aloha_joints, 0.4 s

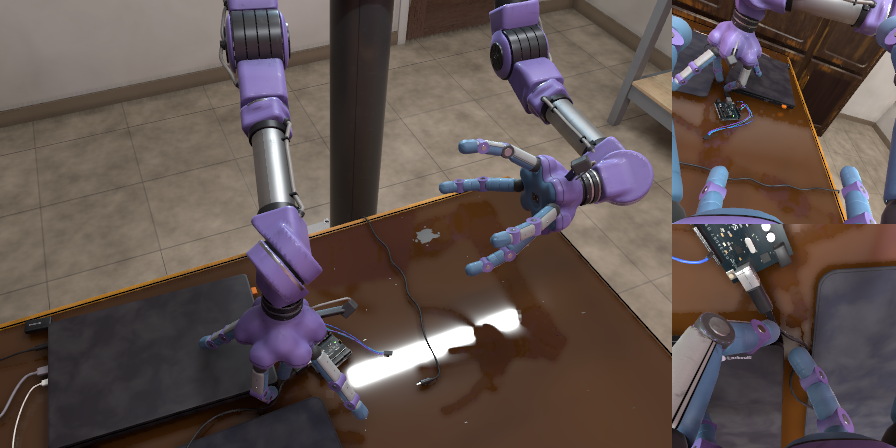R joints 61 2 18 20 -87 61, 791 -319 31, 10 -11 -99, 79 -59 14, 20, tips 0 -19 179, 146 0 158, 0 20 179, -139 0 164. L joints 30 4 64 -127 111 -144, 659 30 226, 2 -100 -7, -38 -7 92, 195, tips 0 110 179, 110 0 179, 0 -109 179, -110 0 179. Camera 1271 -327 904, -67 14 -73, 20 98 1
[0.525, 0.065, 1.111, -2.210, 1.929, -2.518, 1.00, 0.000, 0.110, 0.179, 0.110, 0.000, 0.179, 0.000, -0.109, 0.179, -0.110, 0.000, 0.179, 1.062, 0.041, 0.315, 0.352, -1.521, 1.073, 0.10, 0.000, -0.019, 0.179, 0.146, 0.000, 0.158, 0.000, 0.020, 0.179, -0.139, 0.000, 0.164]

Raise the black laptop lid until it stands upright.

[0.525, 0.065, 1.111, -2.211, 1.929, -2.518, 1.00, 0.000, 0.110, 0.179, 0.110, 0.000, 0.179, 0.000, -0.110, 0.179, -0.110, 0.000, 0.179, 1.055, 0.043, 0.327, 0.356, -1.527, 1.073, 0.06, 0.000, -0.019, 0.179, 0.146, 0.000, 0.157, 0.000, 0.013, 0.179, -0.146, 0.000, 0.157]
